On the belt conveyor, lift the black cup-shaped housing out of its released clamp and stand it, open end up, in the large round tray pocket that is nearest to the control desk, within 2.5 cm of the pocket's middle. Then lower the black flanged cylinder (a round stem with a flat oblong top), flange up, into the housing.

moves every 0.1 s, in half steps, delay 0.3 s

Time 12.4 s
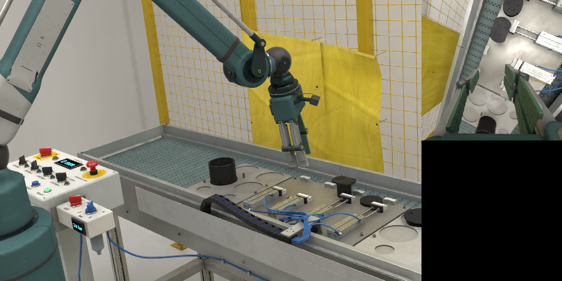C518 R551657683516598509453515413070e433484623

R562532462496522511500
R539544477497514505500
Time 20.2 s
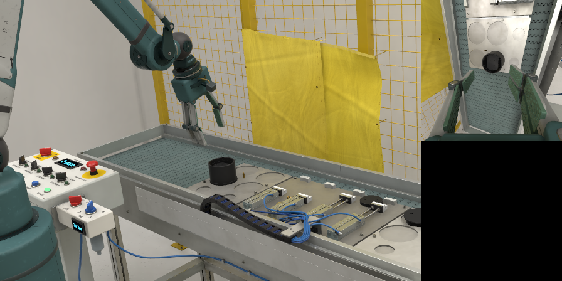C518 R479639718521595523431531435095e389462622

hold
hold
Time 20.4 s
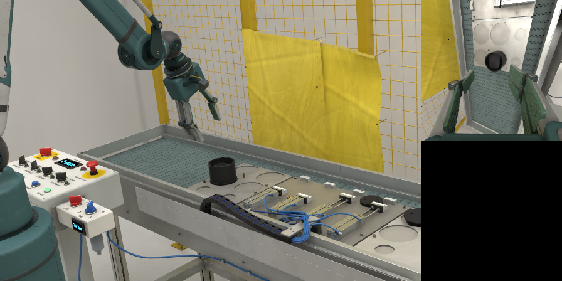C518 R477635717527592528433538437095e382459616

R500500500
hold
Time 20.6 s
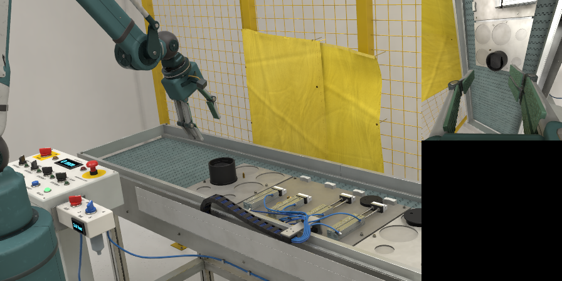C518 R477634716528592529433540437095e381458614

hold
hold
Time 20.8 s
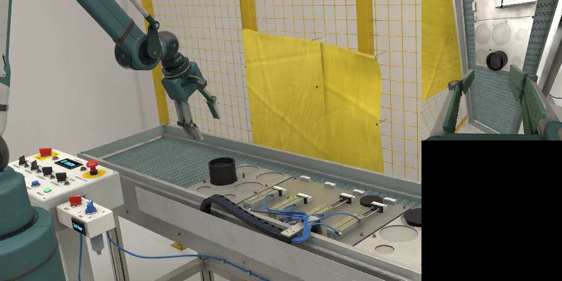C518 R477634716528592529433540437095e381458614

hold
hold
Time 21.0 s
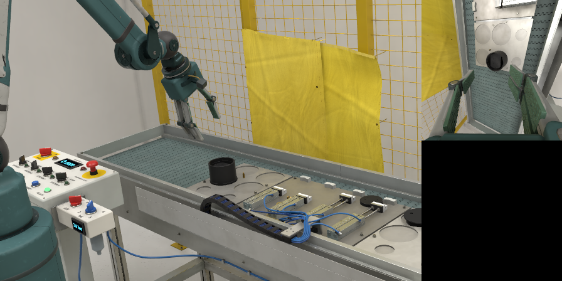C518 R477634716528592529433540437095e381458614

hold
hold
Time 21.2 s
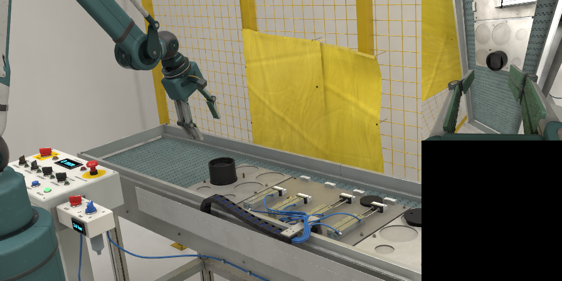C518 R477634716528592529433540437095e381458614

hold
hold
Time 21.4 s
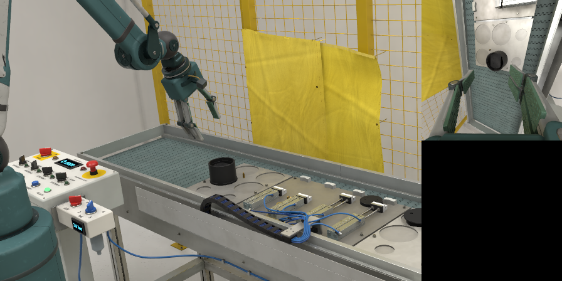C518 R477634716528592529433540437095e381458614

done
